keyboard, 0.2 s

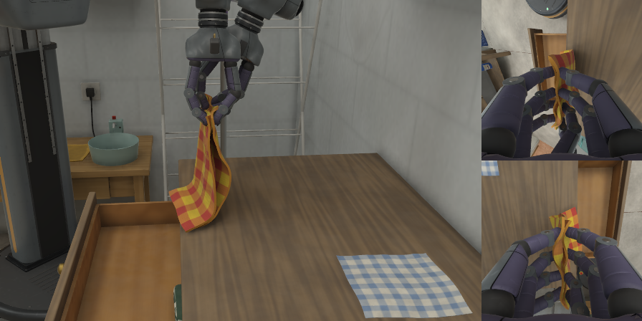R -55 313 1013, 0 98 -21, -99 -3 -11, 2, tips 22 -7 176, 22 14 176, -22 11 177, -22 -9 175. L -57 310 1101, -40 91 -9, 91 41 10, 1, tips 22 1 175, 22 -19 177, -22 -18 177, -22 3 176. Camera 1314, 1 38 93, 100 -1 0

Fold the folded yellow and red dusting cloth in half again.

R> x2 L> x1
